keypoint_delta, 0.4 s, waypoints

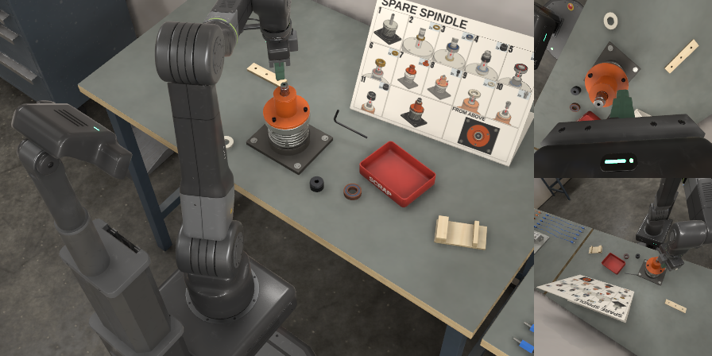R -68 1151 1220, -1 100 1, -8 -1 100, 0. Base. Camera 1349, -7 78 62, 100 9 0

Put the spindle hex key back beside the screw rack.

R499500503507500494496500501 B500500500
